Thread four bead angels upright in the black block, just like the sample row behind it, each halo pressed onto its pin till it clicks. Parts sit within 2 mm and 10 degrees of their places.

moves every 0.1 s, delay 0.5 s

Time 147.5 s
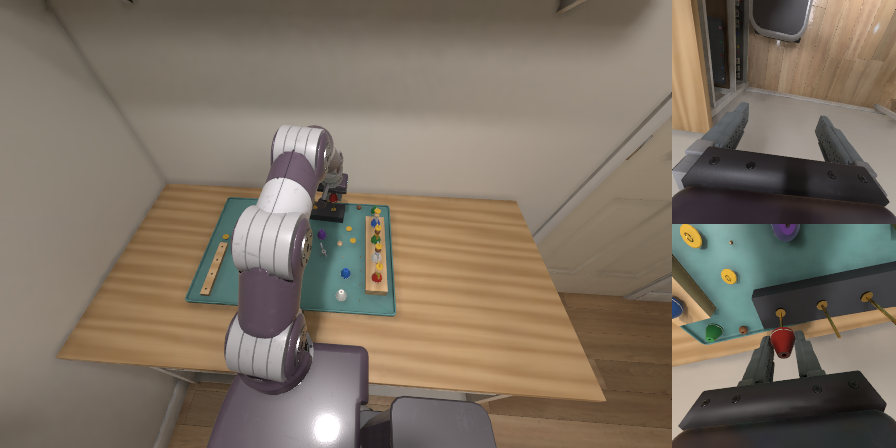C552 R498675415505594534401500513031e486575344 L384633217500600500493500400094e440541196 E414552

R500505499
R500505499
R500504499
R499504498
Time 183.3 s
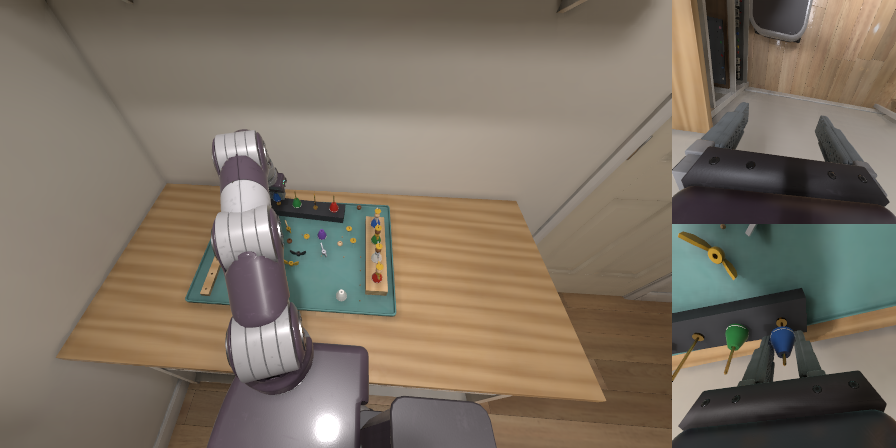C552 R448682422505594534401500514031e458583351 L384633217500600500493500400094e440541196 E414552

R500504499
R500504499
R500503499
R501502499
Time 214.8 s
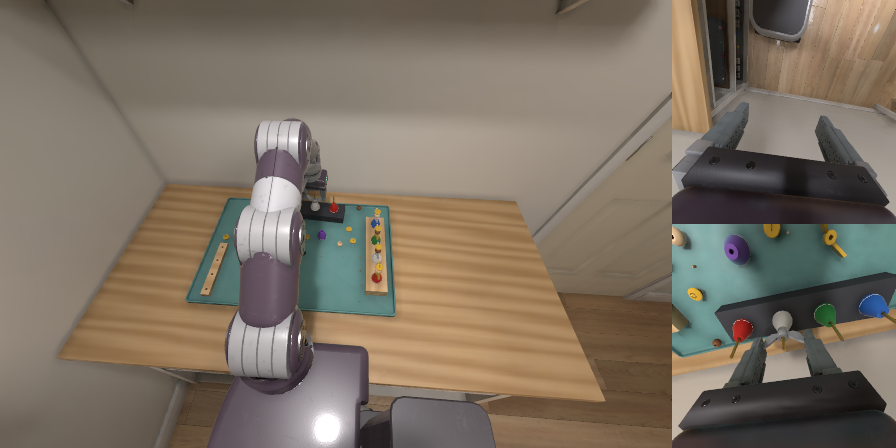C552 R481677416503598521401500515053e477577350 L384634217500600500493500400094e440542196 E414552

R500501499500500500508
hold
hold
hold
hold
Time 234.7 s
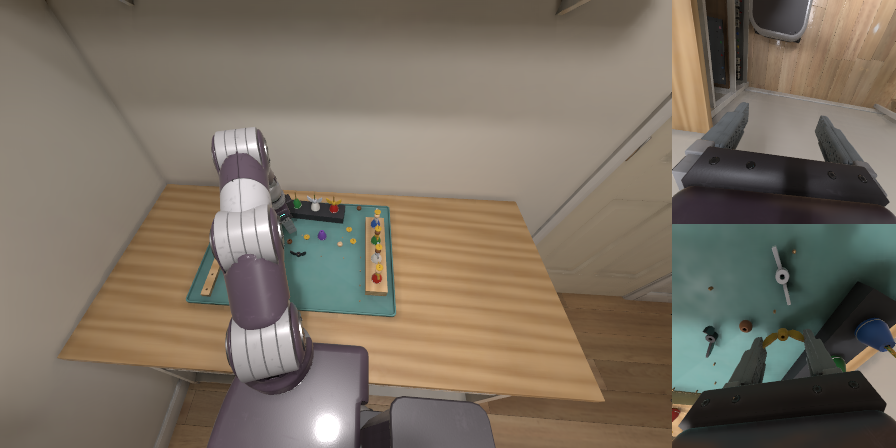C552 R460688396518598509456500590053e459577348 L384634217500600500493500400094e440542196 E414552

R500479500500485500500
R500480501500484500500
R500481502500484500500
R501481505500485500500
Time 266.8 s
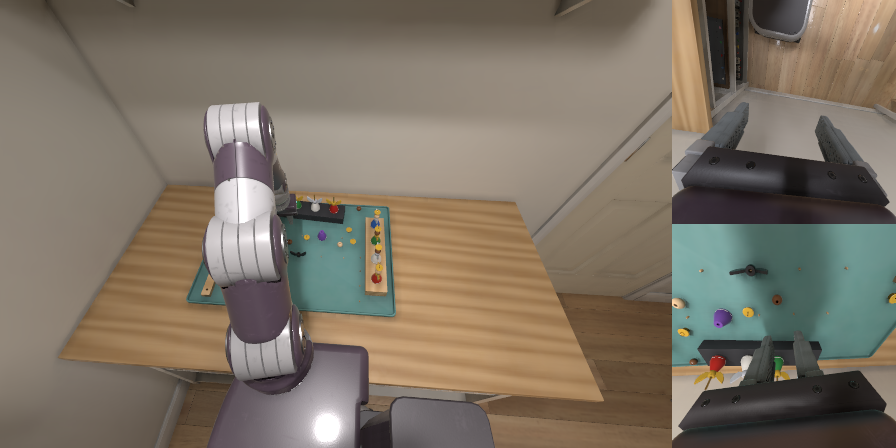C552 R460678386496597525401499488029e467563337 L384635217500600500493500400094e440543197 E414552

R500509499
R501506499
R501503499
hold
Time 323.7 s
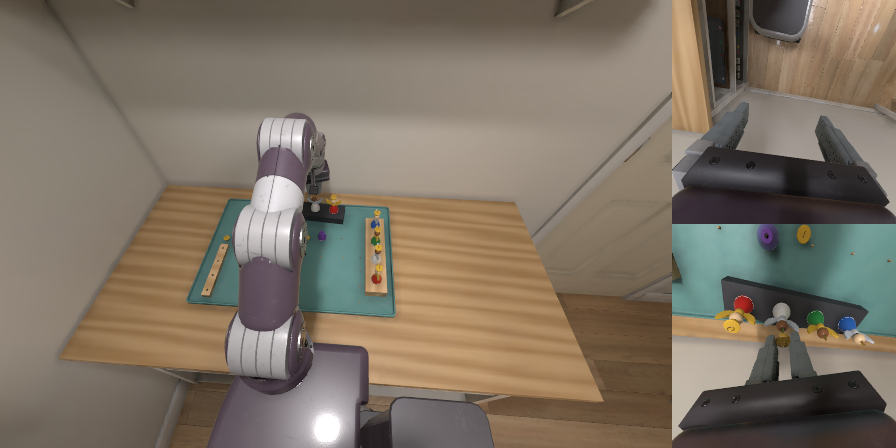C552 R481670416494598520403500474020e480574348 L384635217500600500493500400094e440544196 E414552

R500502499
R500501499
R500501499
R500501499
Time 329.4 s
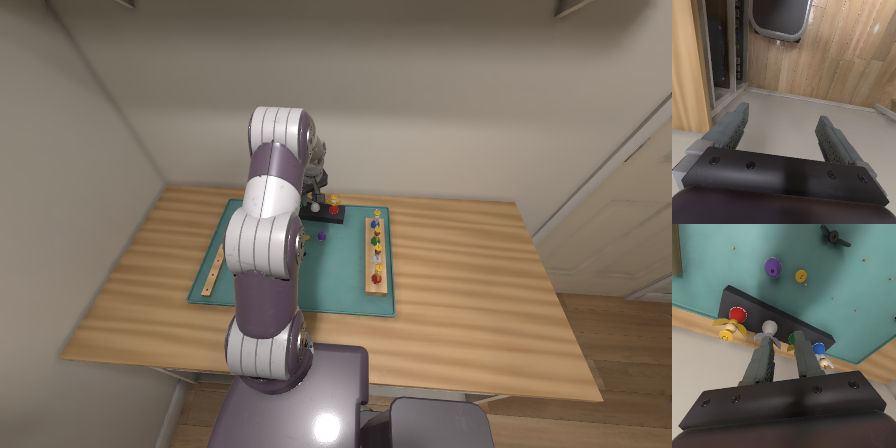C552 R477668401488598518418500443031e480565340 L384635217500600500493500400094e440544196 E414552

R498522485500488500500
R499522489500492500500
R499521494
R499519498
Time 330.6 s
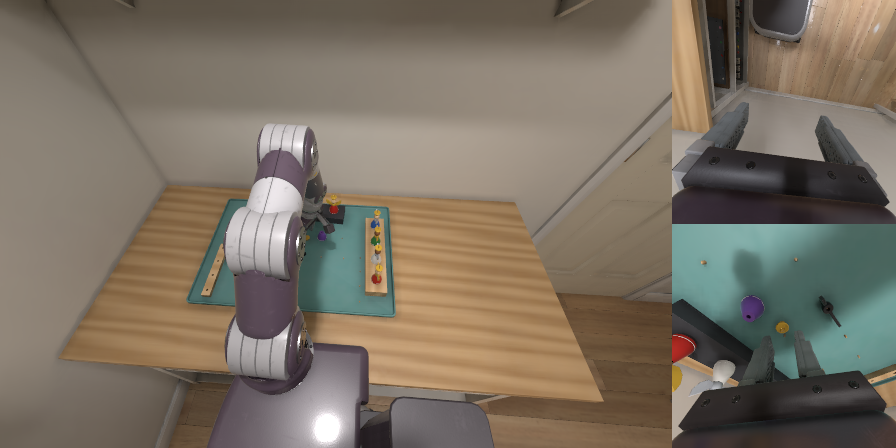C552 R474690387483598512444500417031e481575344 L384635217500600500493500400094e440544196 E414552

R500505500
R500508500
R501509500
R501508500
R500508499
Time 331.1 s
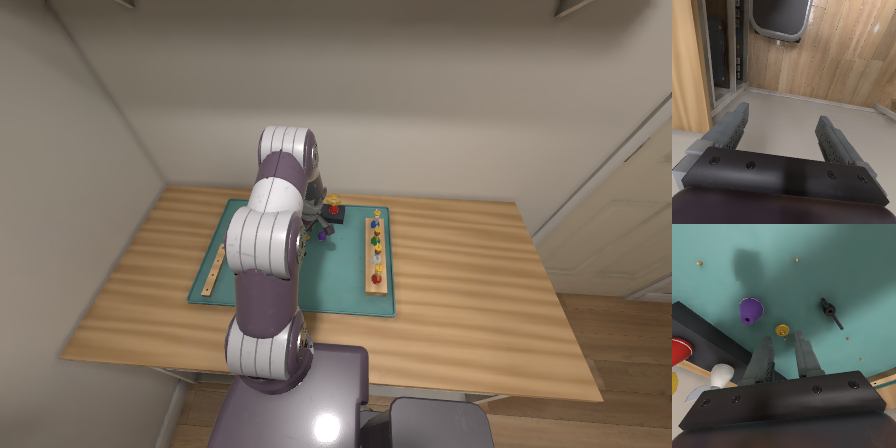C552 R474691387483598512444500417031e481576344 L384635217500600500493500400094e440544196 E414552

R500506500
R500503500
R500501499
hold
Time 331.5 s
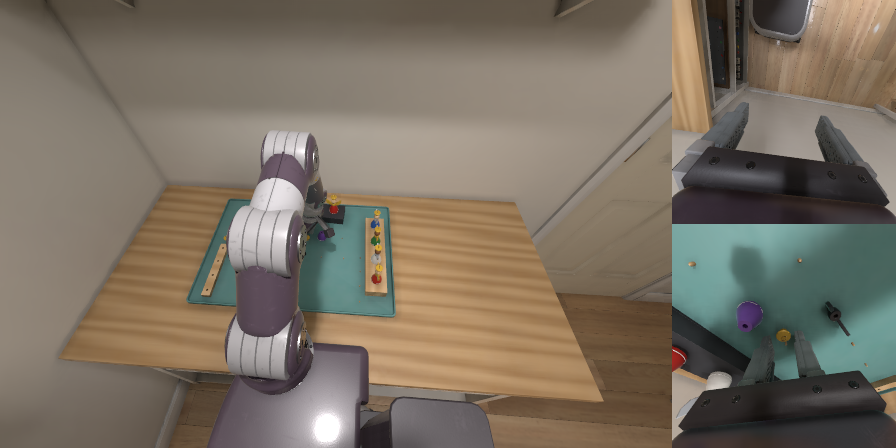C552 R474696387483598512444500417031e481579346 L384635217500600500493500400094e440544196 E414552

hold
R500499499500500500492
hold
R500499499500500500492
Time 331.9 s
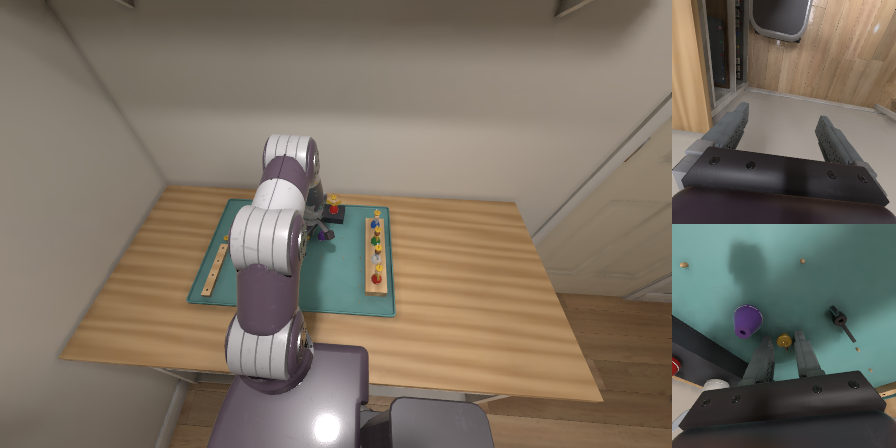C552 R474698388483598512444500417031e481581346 L384635217500600500493500400094e440544196 E414552

hold
R500499499500500500492
hold
hold
hold
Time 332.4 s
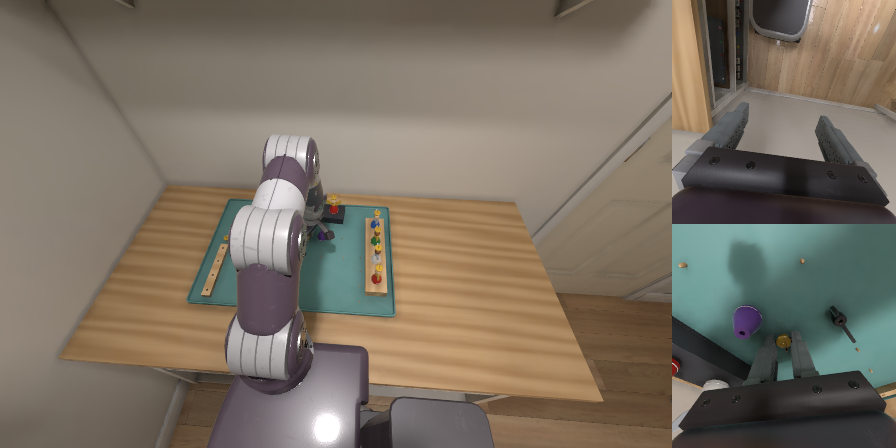C552 R474698388483598512444500417020e481581347 L384635217500600500493500400094e440544196 E414552

R500495499
R500491499
R500487499
R500483500
R501480499500502500500
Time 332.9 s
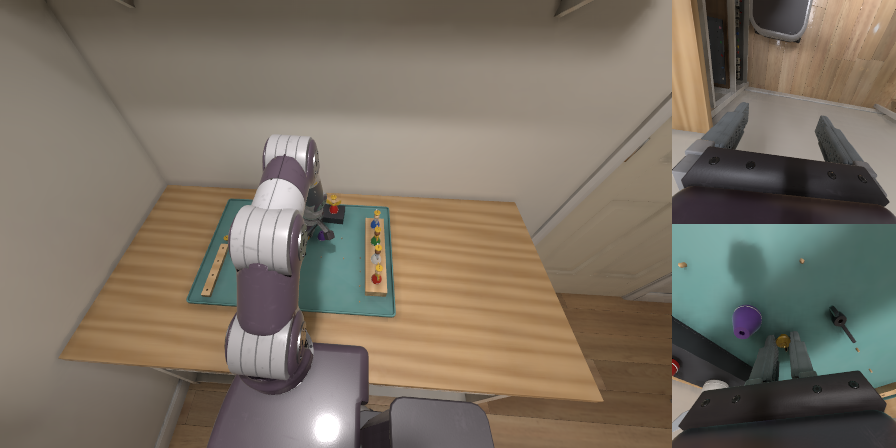C552 R474698387483598512444500417020e481581347 L384635217500600500493500400094e440544196 E414552

R501478499500504500500
R500476499500509500500
R500476499500514500500
R500478500499515500500
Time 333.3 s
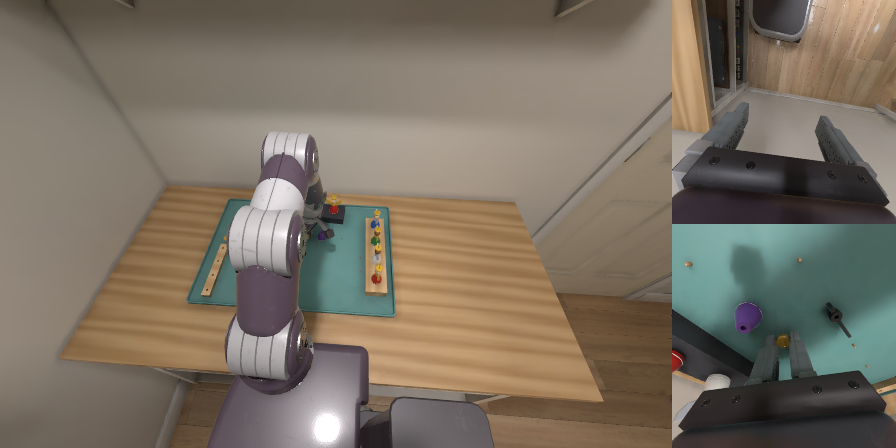C552 R474694388483598512444501417020e480577345 L384635217500600500493500400094e440544196 E414552

R500479501499516501500
R500481502500516501500
R500482504500516500500
R500483504500516500500
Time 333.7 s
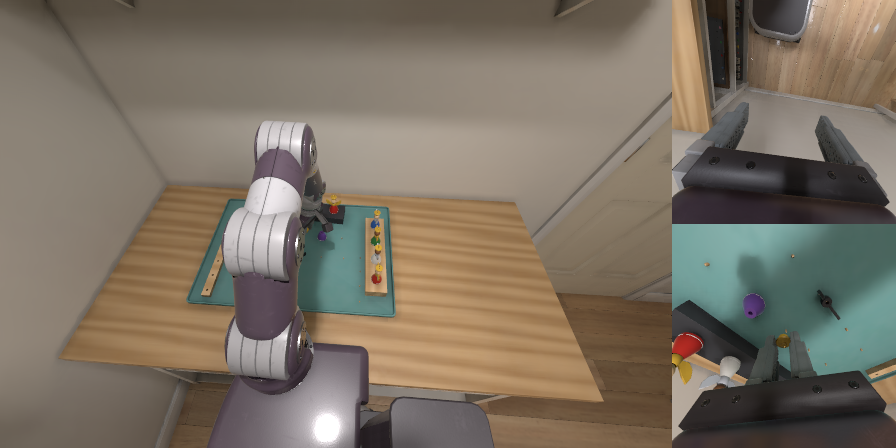C552 R474684388485598514436501424020e479568340 L384635217500600500493500400094e440544196 E414552

R499484505500516500500
R498485506500516500500
R497486507500516500500
R497488509500516500500
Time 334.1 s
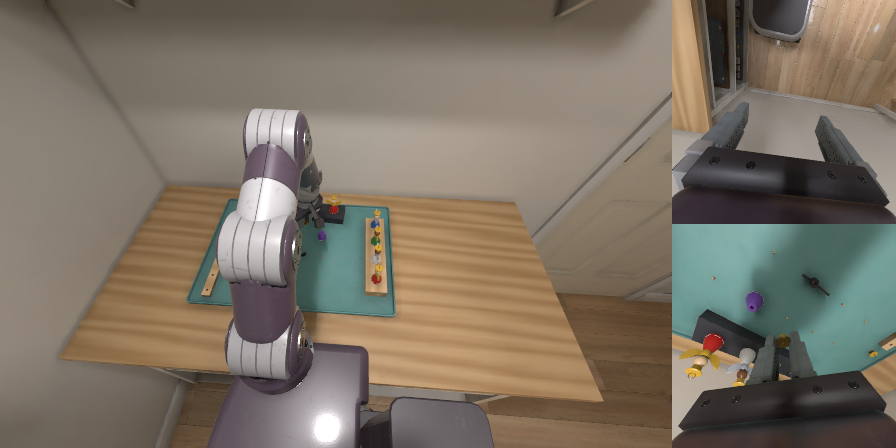C552 R474675389488598517419500442020e478562337 L384635217500600500493500400094e440544196 E414552

R497490511500516500500
R496491512500517500500
R496492513501516500500
R496495514501516500500
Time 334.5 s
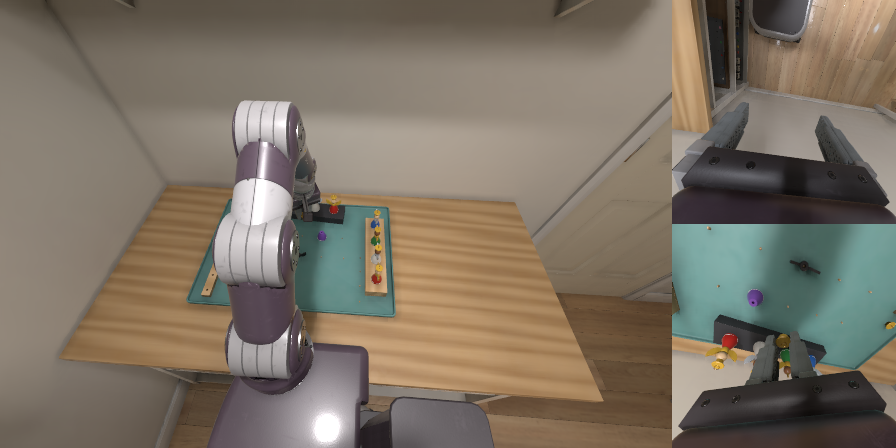C552 R473668391493598520407500464020e476559335 L384635217500600500493500400094e440544196 E414552

R495496515500516500500
R495498516500516500500
R495499516501517500500
R493499518501516500500
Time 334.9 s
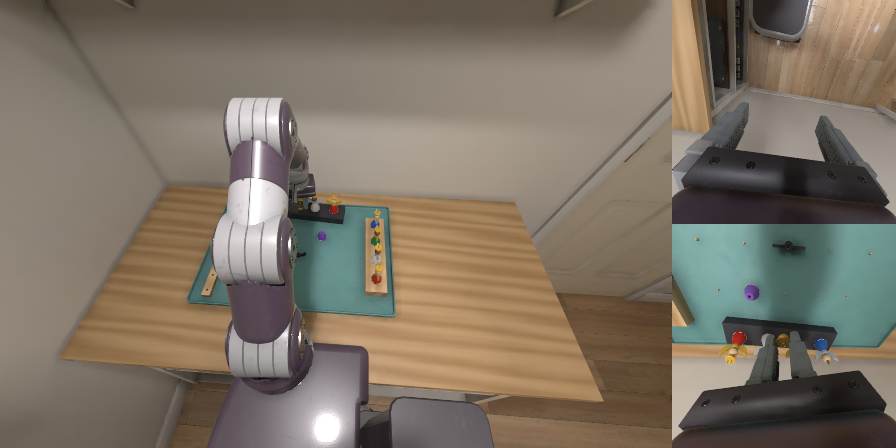C552 R472664397498598521401500488020e473559336 L384635217500600500493500400094e440544196 E414552

R493499520501515500500
R493500522501513500500
R493502521501510500500
R494506517501506501500
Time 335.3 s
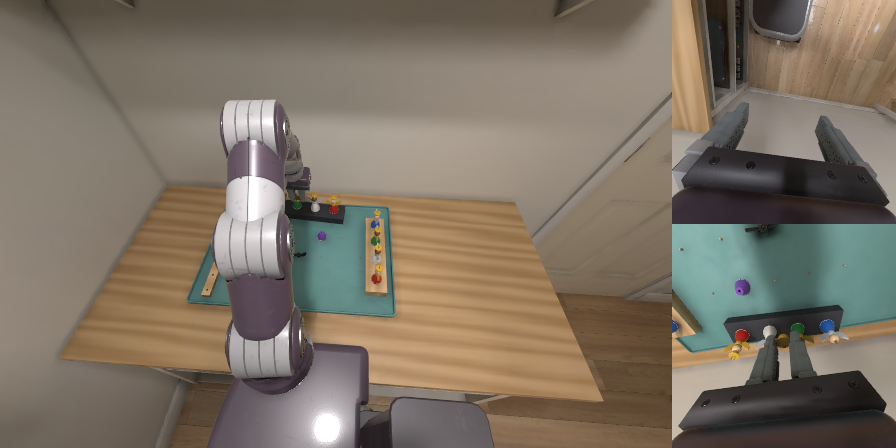C552 R469663404503598520401501514020e470563340 L384635217500600500493500400094e440544196 E414552

R496509512
R498511506500500500500
R500511501
R500508499
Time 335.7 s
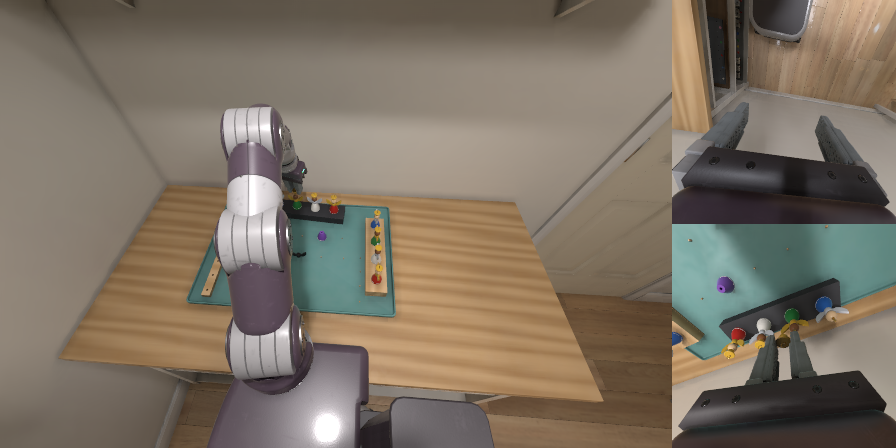C552 R466664413508598519406501535020e467570346 L384635217500600500493500400094e441544196 E414552

R501504498
R501501498
hold
R500499499
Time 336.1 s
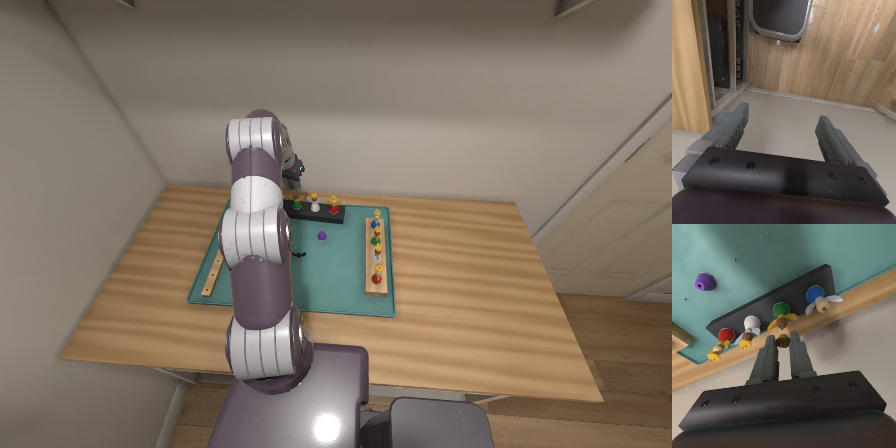C552 R464668418508598519408501538020e466575349 L384635217500600500493500400094e440544196 E414552

hold
hold
R501499499
R502500499
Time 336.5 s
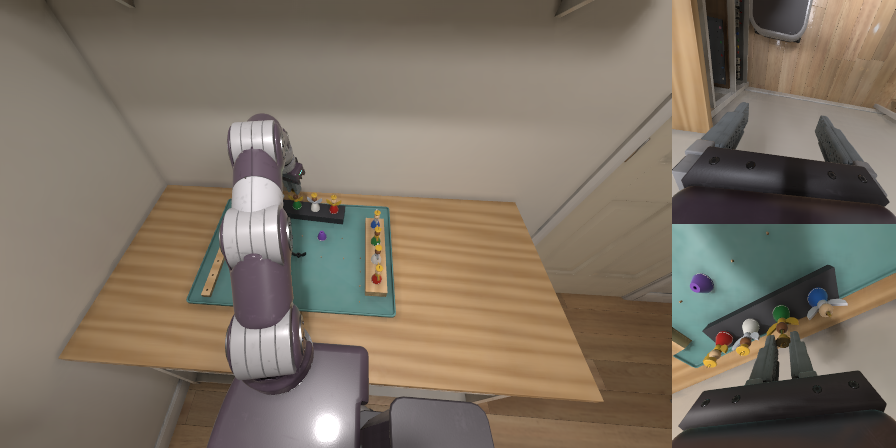C552 R464671418508598519408500538020e466576349 L384635217500600500493500400094e440544196 E414552

R501501499
R501501499
R501501499
R501502499
R500502499
R500501499
R500501499
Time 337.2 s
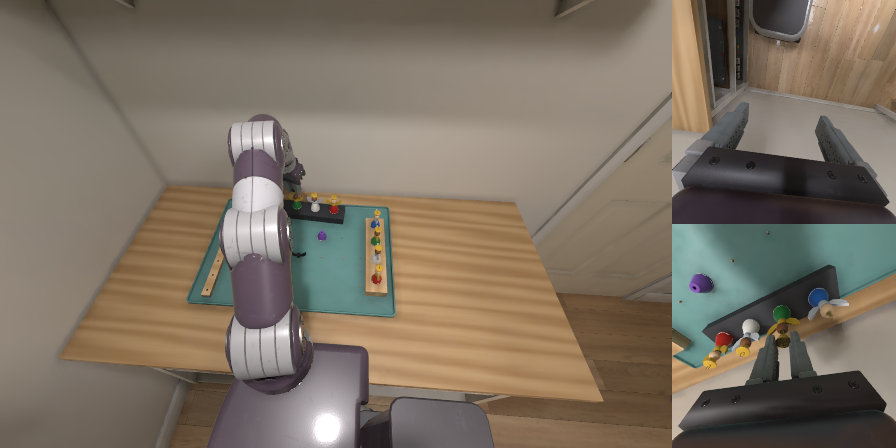C552 R465671418508598519408500538020e466576350 L384635217500600500493500400094e440544196 E414552

R500501499
R501501499
R501501499
R501501499
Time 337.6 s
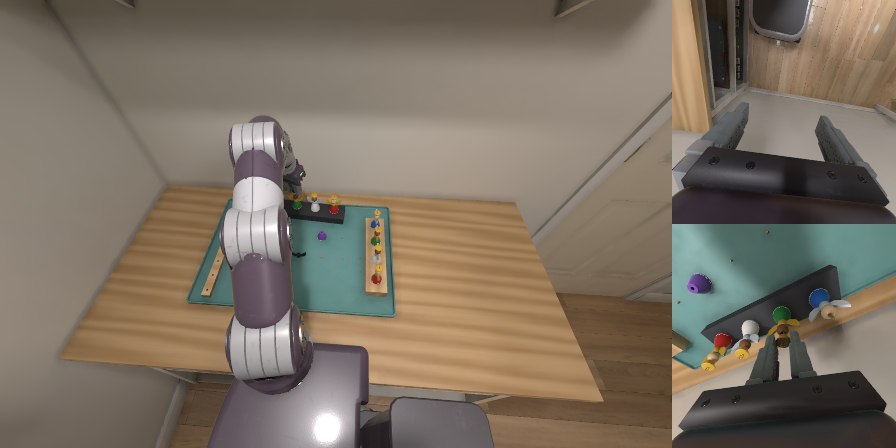C552 R465672418508598519408500538020e466577350 L384635217500600500493500400094e440544196 E414552

R501501499
R501502499
R500503499
R500503499
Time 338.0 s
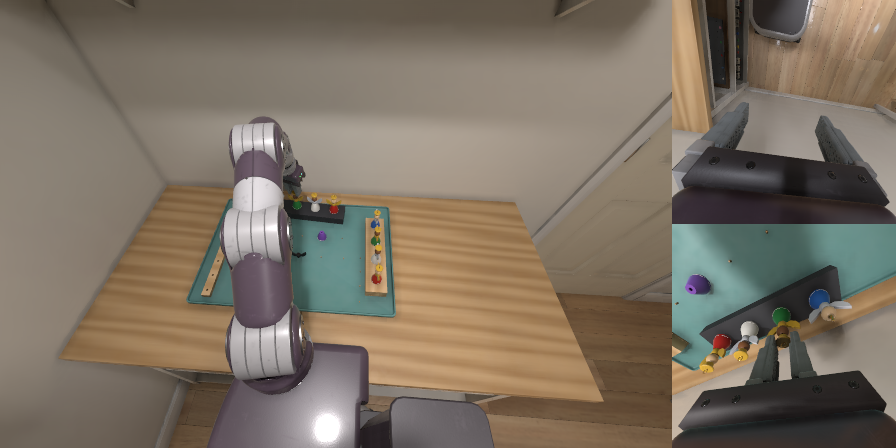C552 R465673418508598519408500538020e466578350 L384635217500600500493500400094e441544196 E414552

R500504499
hold
R500499500
hold
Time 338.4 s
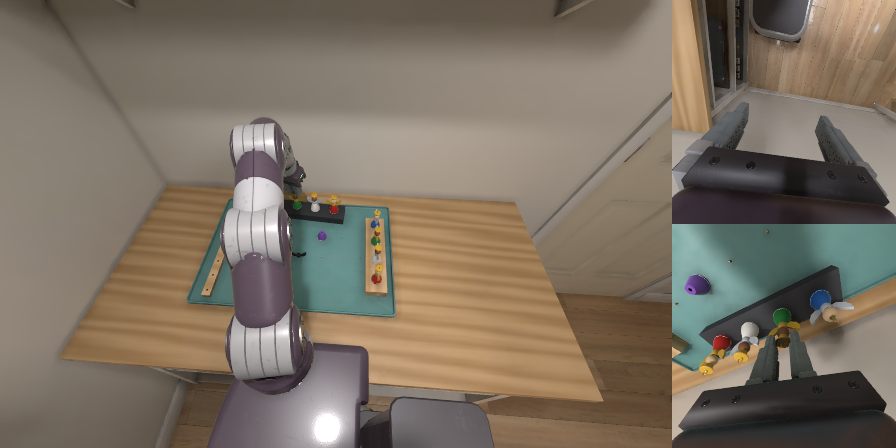C552 R465674418508598519408500538020e466578351 L384635217500600500493500400094e440544196 E414552

hold
hold
hold
hold
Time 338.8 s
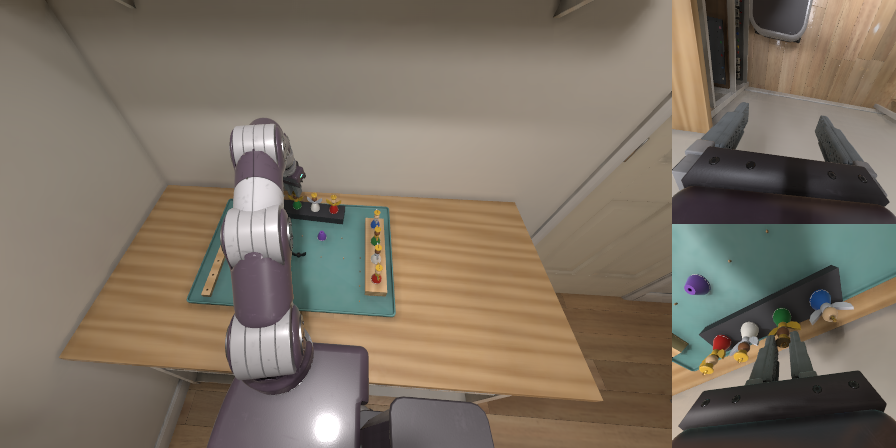C552 R465674419508598519408500538020e466578351 L384635217500600500493500400094e440544197 E414552

hold
R501498498
hold
R501497498
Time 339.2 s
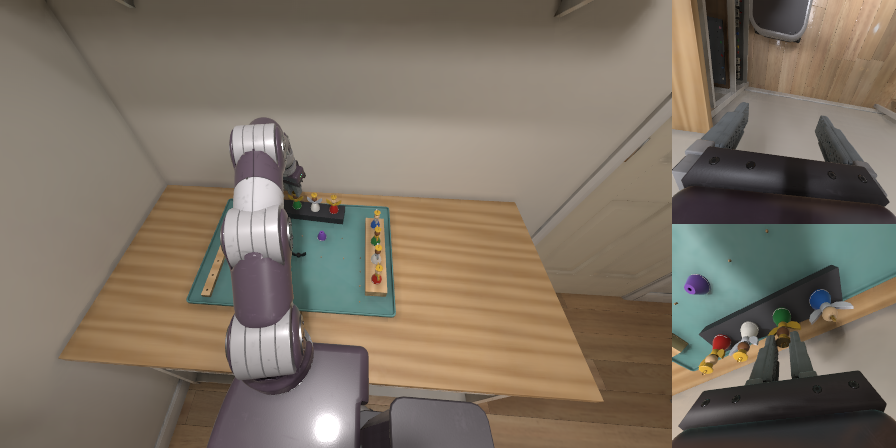C552 R465674418508598519408501538020e466578350 L384635217500600500493500400094e440544196 E414552

hold
R500498499
hold
hold
hold
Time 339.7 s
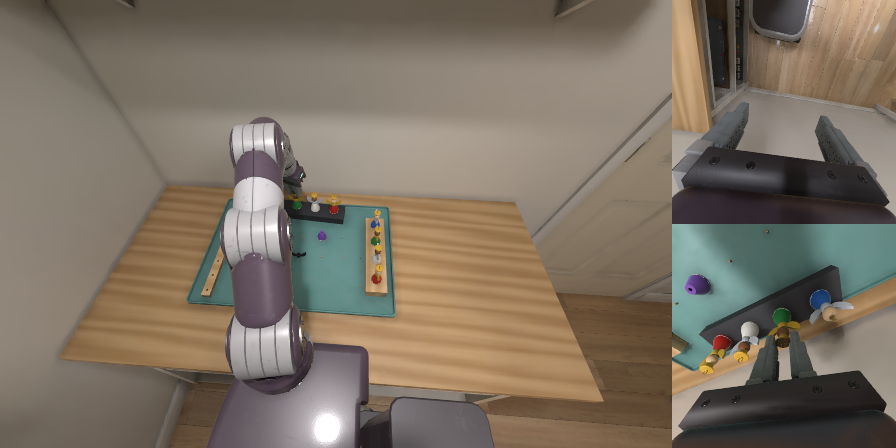C552 R465673418508598519408500538020e467578350 L384635217500600500493500400094e440544196 E414552

R501500498
R501501499
hold
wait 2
R500499499500500500514
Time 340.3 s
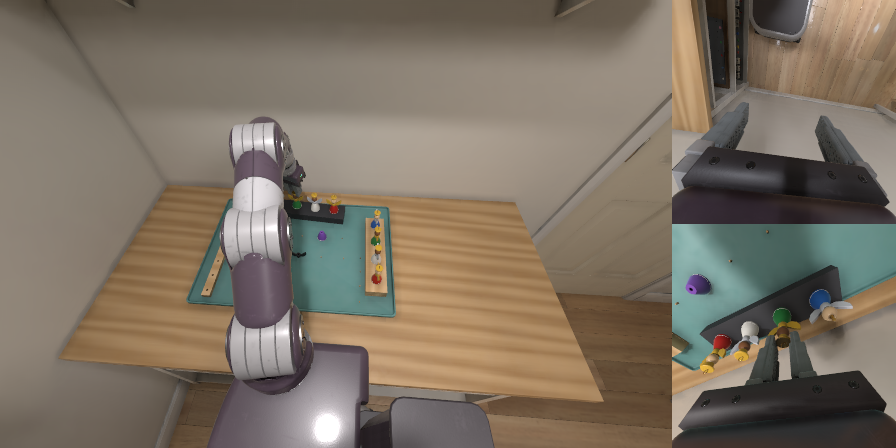C552 R465673418508598519408500538020e466578350 L384635217500600500493500400094e440544196 E414552

R500499499500500500511
hold
R501499499
hold
hold
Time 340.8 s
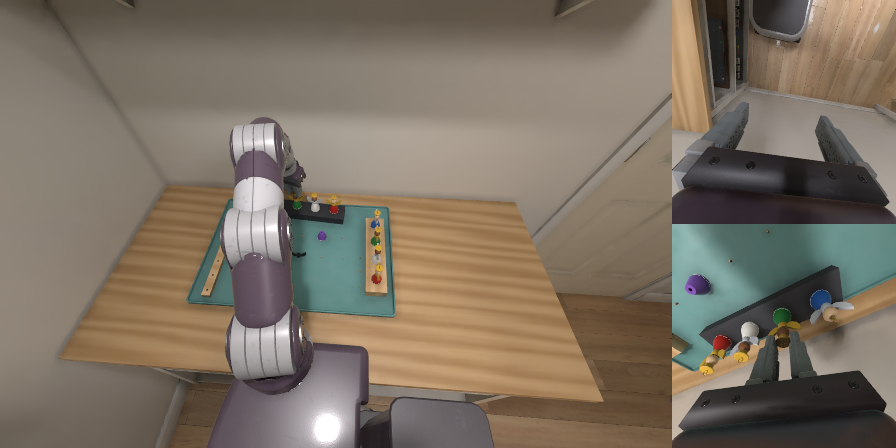C552 R465674418508598519408500538031e466578350 L384635217500600500493500400094e440544196 E414552

R500495498
R500490498
R500486498
R500484498
R496482497
R491482495500499500500
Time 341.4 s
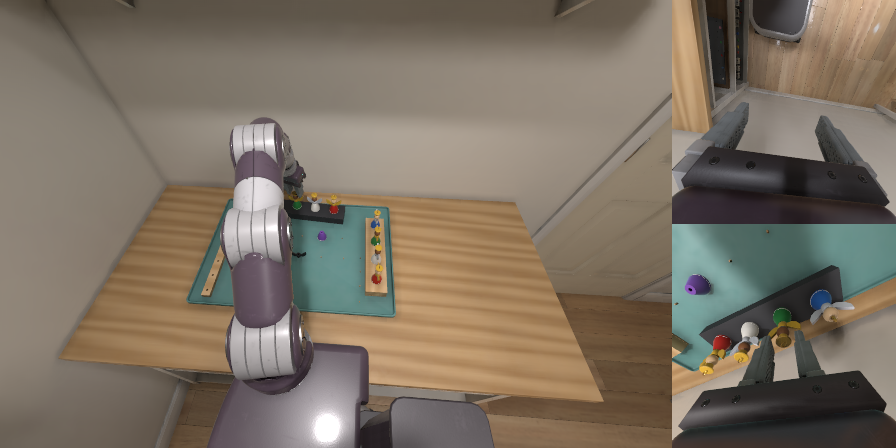C552 R465673418508598519408500538031e466577350 L384635217500600500493500400094e440544196 E414552

R485488491
R479496488500499500500
R474501486500498500500
R471504484500497500500
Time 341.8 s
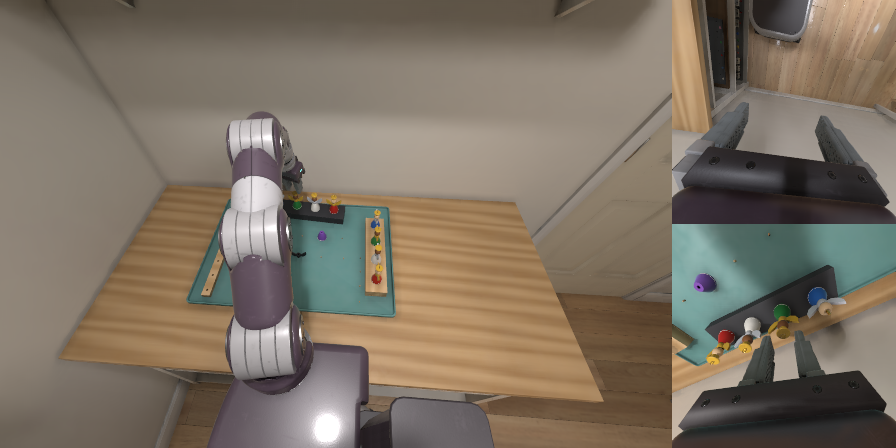C552 R464667417508598519408500538031e466573348 L384635217500600500493500400094e440544196 E414552

R469505483500497500500
R468506481500497501500
R467505481500497501500
R467504481500497500500
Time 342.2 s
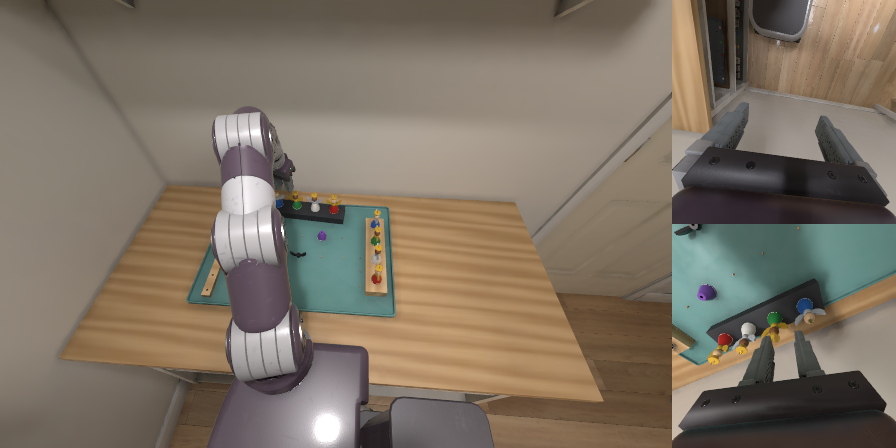C552 R455664413508598520407501536031e462570345 L384635217500600500493500400094e440544196 E414552

R467504482499497500500
R466504482499497501500
R466505482500497501500
R467505481500497501500
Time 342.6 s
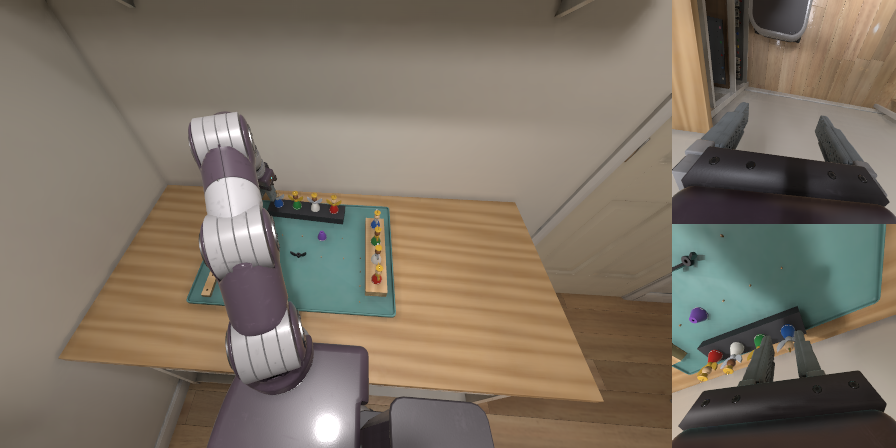C552 R440667405507598520405500532031e454569341 L384635217500600500493500400094e441544196 E414552

R468506480500498501500
R469507482500498501500
R473511485
R478515488500499500500
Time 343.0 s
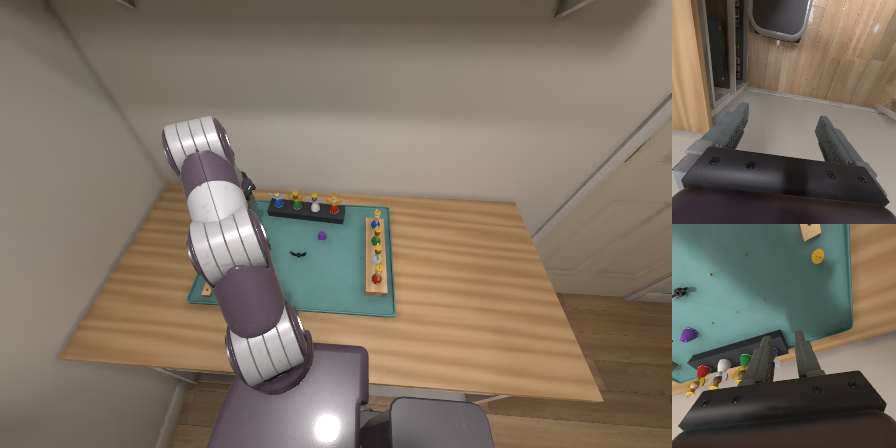C552 R425670397506598520404501527031e446569338 L384635217500600500493500400094e441544196 E414552

R485520491
R491521495
R496520497
R499519498
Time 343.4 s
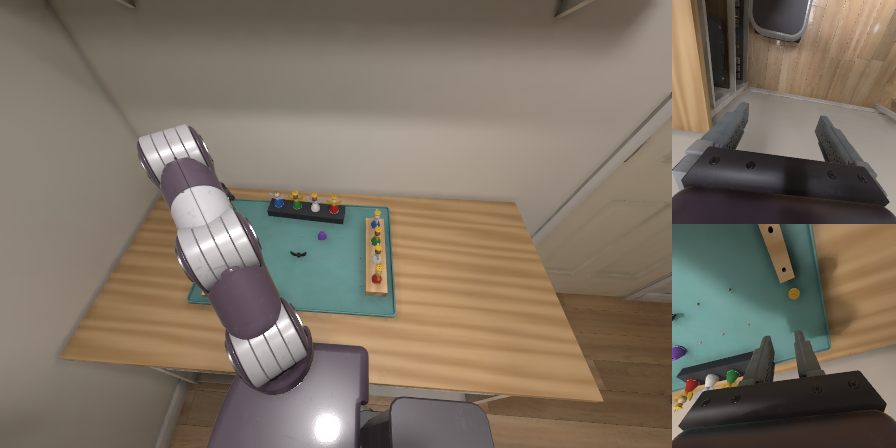C552 R411674390505598521403500524031e438572335 L384635217500600500493500400094e441544196 E414552

R500516499
R501512499
R501509499
R501506500
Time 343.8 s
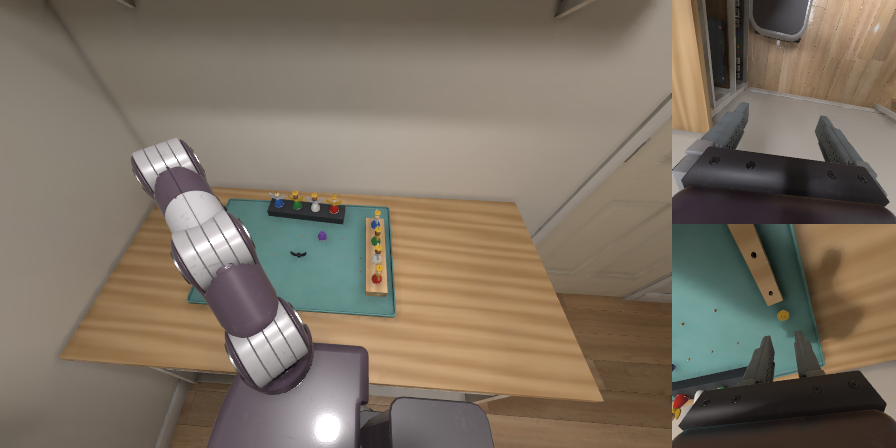C552 R406684387506598520403501524031e433579336 L384635217500600500493500400094e441544196 E414552

hold
R501500499
hold
hold
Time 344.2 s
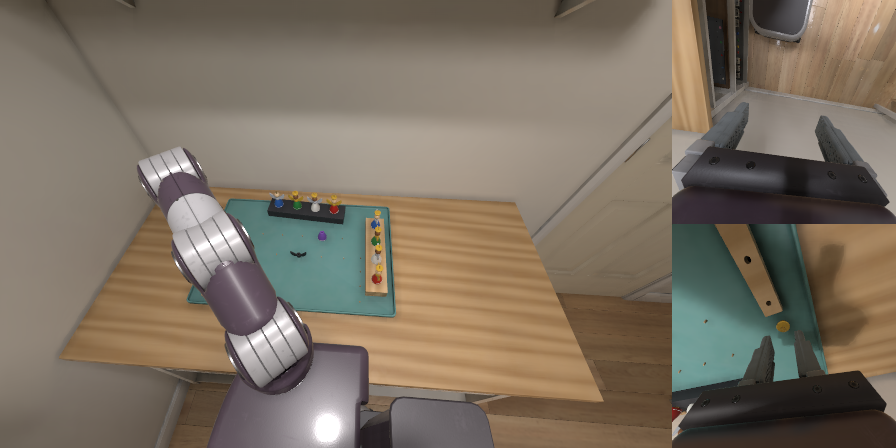C552 R406690387506598520403500524031e432583337 L384635217500600500493500400094e441544196 E414552

hold
hold
R502498499
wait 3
R501502499
R500505498
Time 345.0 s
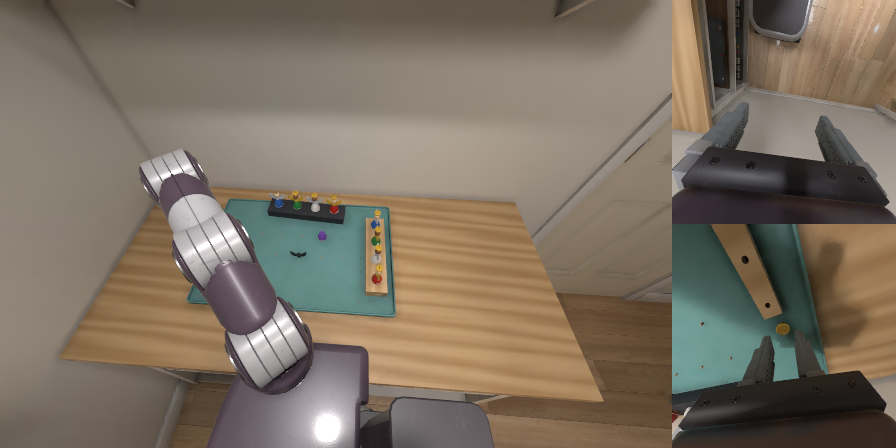C552 R406691387505598520403500524031e432584338 L384635217500600500493500400094e441544196 E414552

R500507498
R500508499
R500508499
R500507499
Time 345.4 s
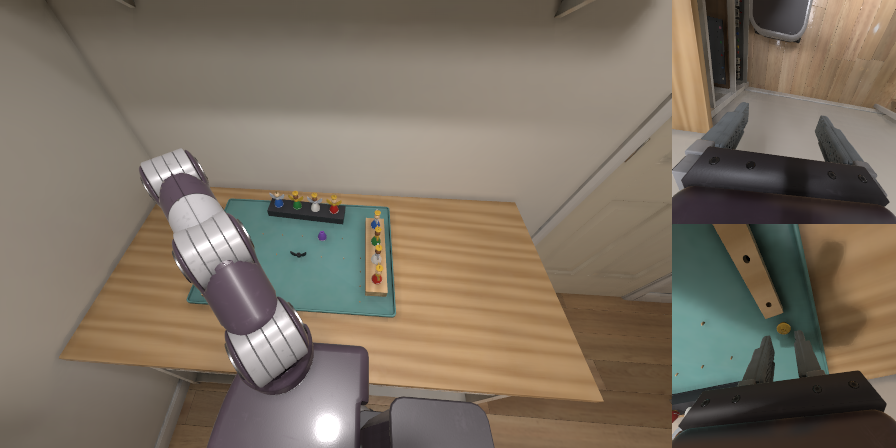C552 R406691387505598520403500524031e432584338 L384635217500600500493500400094e441544196 E414552

R501505499
R501504499
hold
hold
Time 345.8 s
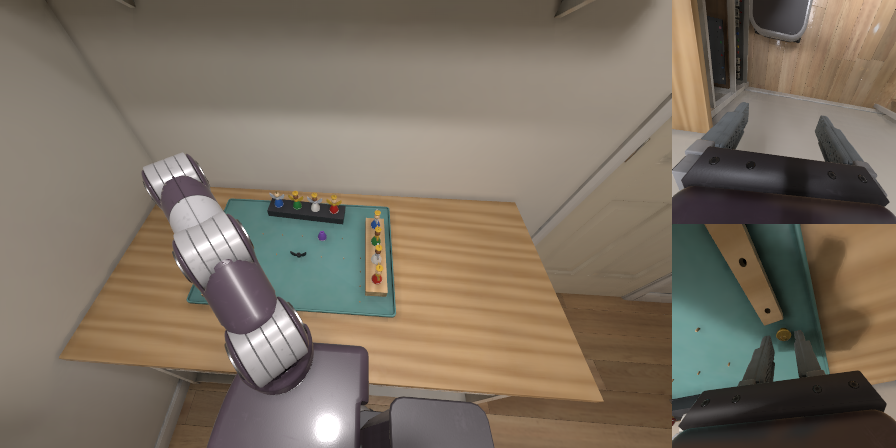C552 R406696387505598520403500524031e431587338 L384635217500600500493500400094e441544196 E414552

R501498499500500500492
hold
R501499499500500501492
hold
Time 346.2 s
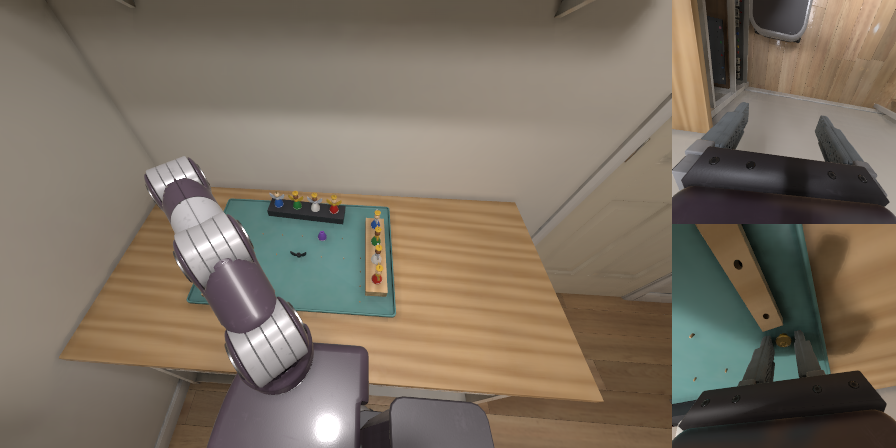C552 R406698387505598520403500524031e431589339 L384635217500600500493500400094e441544196 E414552

R501499499500500500492
hold
hold
hold
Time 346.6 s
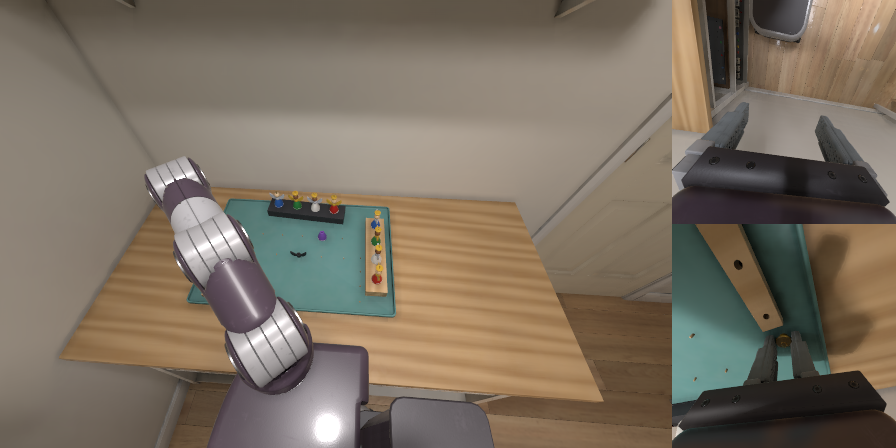C552 R406698387505598520403500524020e431589339 L384635217500600500493500400094e441544196 E414552

R501495499
R501490499
R501486499
R501483499
R501481499
